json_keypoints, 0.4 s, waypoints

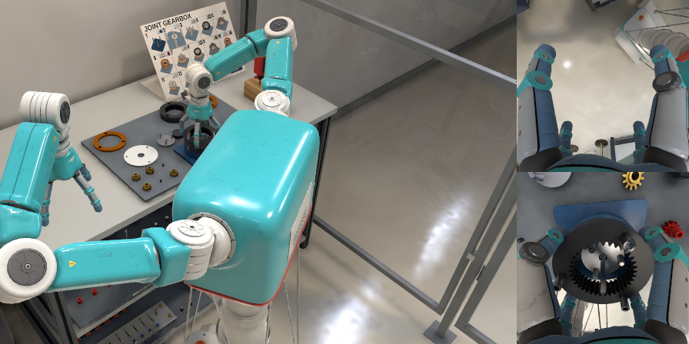R 315 -380 943, -1 0 -100, -97 -24 1, 106, tips 0 -60 124, 60 0 124, 0 60 124, -60 0 124. L 322 269 1206, 0 0 -100, 0 -100 0, 126, tips 0 73 123, 73 0 123, 0 -73 123, -73 0 123. Base. Camera -266 888 1947, 21 -74 -64, -94 -33 6
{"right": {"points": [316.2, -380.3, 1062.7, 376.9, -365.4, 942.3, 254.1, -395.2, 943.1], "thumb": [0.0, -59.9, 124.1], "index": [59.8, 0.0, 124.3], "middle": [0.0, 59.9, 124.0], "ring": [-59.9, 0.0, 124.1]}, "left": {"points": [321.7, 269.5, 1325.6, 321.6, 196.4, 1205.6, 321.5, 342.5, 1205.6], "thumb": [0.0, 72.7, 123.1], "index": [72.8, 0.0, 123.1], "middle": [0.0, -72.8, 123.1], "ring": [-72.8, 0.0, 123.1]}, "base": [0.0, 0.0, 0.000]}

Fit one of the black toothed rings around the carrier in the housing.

{"right": {"points": [316.2, -380.3, 1052.7, 369.8, -366.6, 932.4, 261.2, -394.0, 933.0], "thumb": [0.0, -50.8, 125.3], "index": [43.7, 0.0, 125.7], "middle": [0.0, 42.3, 125.4], "ring": [-43.2, 0.0, 125.6]}, "left": {"points": [321.5, 269.7, 1325.6, 321.5, 196.6, 1205.7, 321.4, 342.7, 1205.6]}, "base": [0.0, 0.1, -0.001]}
